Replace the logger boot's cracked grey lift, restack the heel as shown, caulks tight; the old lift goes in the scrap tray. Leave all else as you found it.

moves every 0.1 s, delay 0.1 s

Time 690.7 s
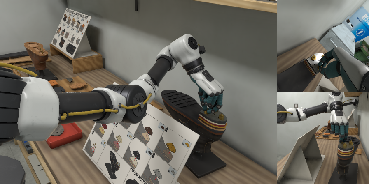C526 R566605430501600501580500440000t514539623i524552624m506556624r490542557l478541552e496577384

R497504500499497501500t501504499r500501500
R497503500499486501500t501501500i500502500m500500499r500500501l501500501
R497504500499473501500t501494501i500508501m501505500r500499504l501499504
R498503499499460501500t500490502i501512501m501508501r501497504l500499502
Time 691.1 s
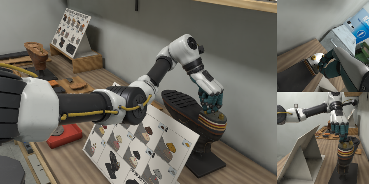C526 R566605430501600501584499446000t515539623i523553625m506556625r490542559l478540553e496580383

R498503499499451501500t500489502i501512501m500509501r500498504l500498503
R497503499499447501500t500488502i500508500r500499503l500499503
R498503499499446501500t500492501i500502500m500502500r500501503
R498498499499446500500t500498500
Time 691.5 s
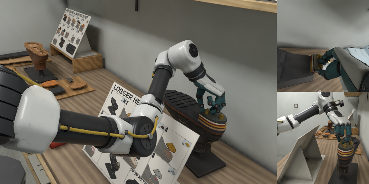C526 R566607431501600500600499505020t515529625i524565625m506565625r490539564l479538558e503593366

R497498499500446500500t500501500
R496498500500446501500
R496498500500446501500i500497500
R496499501500450501500i500496499
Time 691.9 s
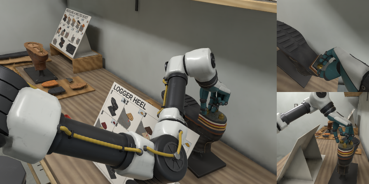C526 R567606430501600499570500571023t515528625i524568626m506563625r490540566l478539559e517589345

R498498500500453501500
R499498501500455501500
R500497500501456501500i500501500
R500497500501458500500
